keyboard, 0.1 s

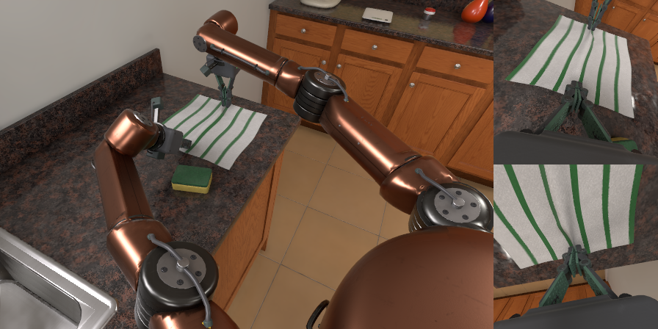R -41 579 925, 5 99 13, -92 0 40, 2. L -149 575 681, 25 68 69, 94 1 -35, 0. Camera 1511, 4 69 72, 100 -5 0

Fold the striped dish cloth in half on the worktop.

R> z2 L> z13
